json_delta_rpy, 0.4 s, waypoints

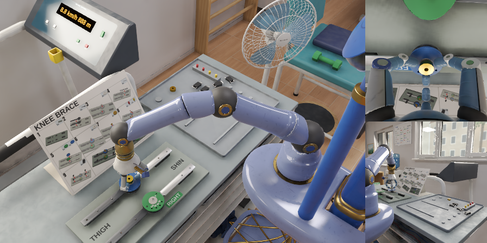R 487 437 56, 0 0 -100, 49 87 0, 35, tips 0 -26 132, 22 13 133, -22 13 133. Base. Camera -133 888 1138, 44 -53 -72, -76 -65 1

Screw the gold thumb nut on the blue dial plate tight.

{"arm": {"position": {"x": 0.0, "y": 0.0, "z": 0.1}, "grip": 0.08, "thumb": {"thumb_x": 0.0, "thumb_y": 5.1, "thumb_z": -0.3}, "index": {"index_x": -7.9, "index_y": -4.5, "index_z": -2.5}, "middle": {"middle_x": 6.4, "middle_y": -4.0, "middle_z": -2.5}}, "base": {"forward": -0.1, "left": 0.0, "turn_left": 0.0}}
